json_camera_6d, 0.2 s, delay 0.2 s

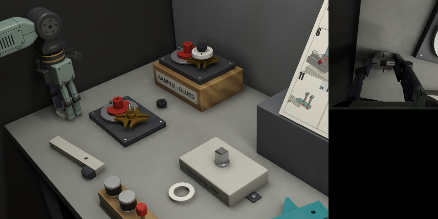R -268 -4 1247, 10 83 54, 77 28 -57, 54. Base. Camera 664, -10 -83 -54
{"arm": {"position": [-0.268, -0.004, 1.247], "rotation": [0.628, -0.476, 0.616, 0.772, 0.280, -0.571], "gripper": 0.054}, "base": [0.000, 0.000, 0.000]}

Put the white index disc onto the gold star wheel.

{"arm": {"position": [-0.259, -0.039, 1.216], "rotation": [0.598, -0.486, 0.637, 0.795, 0.261, -0.547], "gripper": 0.044}, "base": [0.000, 0.000, 0.000]}
